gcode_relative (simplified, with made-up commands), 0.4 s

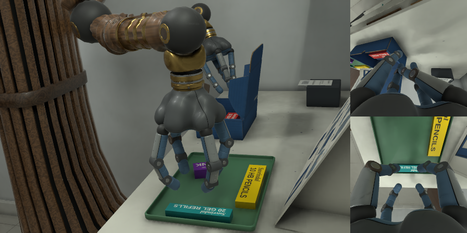R 597 -470 899, -1 2 -100, 72 -70 -2, 69, tips 0 -44 179, 44 0 179, 0 45 179, -44 0 179. L 497 261 901, 38 -28 -88, -34 84 -42, 0, tips 0 -27 161, 32 -5 189, -1 -35 190, -24 -3 188. Base. Camera 836 -1154 1254, -35 89 -30, 94 34 -9

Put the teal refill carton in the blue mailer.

T1 G91 G1 X-0.2 Y-3.5 Z-23.2 A-0.1 B0.1 C-0.4 S69.7
T2 G91 G1 X-0.4 Y0.1 Z0.2
